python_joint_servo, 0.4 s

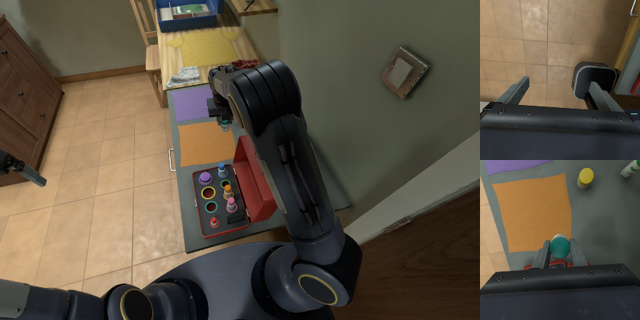R joints -36 53 -40 76 10 48 9, 614 -113 965, 25 -2 -97, -10 -100 0, 32. L joints 20 14 -6 82 -17 75 -23, 419 460 1073, 0 0 -100, 0 -100 0, 110. Torso joints 530. Base. Head -15 55. Camera 43 -17 1532, 55 -15 -82, -26 -97 0
right.servo_j([-0.635, 0.929, -0.702, 1.322, 0.180, 0.833, 0.162])
right.gripper.move(0.032)
left.servo_j([0.357, 0.252, -0.105, 1.433, -0.296, 1.311, -0.402])
left.gripper.move(0.110)
torso.move(0.530)
base.move(0.000, 0.000, 0.000)
head.move(-0.264, 0.961)

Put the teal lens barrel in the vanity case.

right.servo_j([-0.818, 0.886, -0.718, 1.489, 0.164, 0.772, 0.276])
right.gripper.move(0.022)
